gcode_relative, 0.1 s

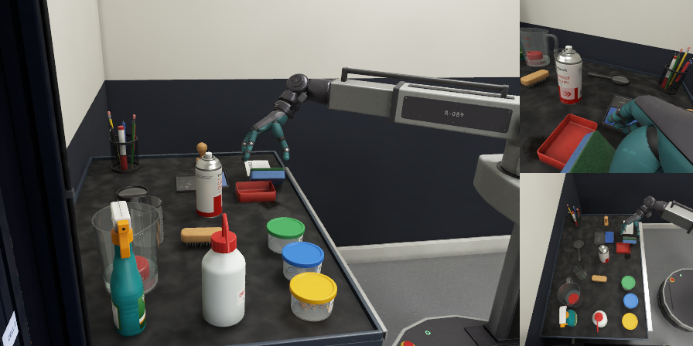R 681 -256 88, 2 50 -87, 100 -2 1, 93, tips 15 -10 122, 21 104 119, 4 105 123, -12 106 119, -28 102 98. Camera 935 990 565, -17 -91 -38, -98 18 3

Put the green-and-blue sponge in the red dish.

G91 G1 X0.0 Y-1.0 Z-2.9 A3.2 B0.1 C-0.2 S93.1
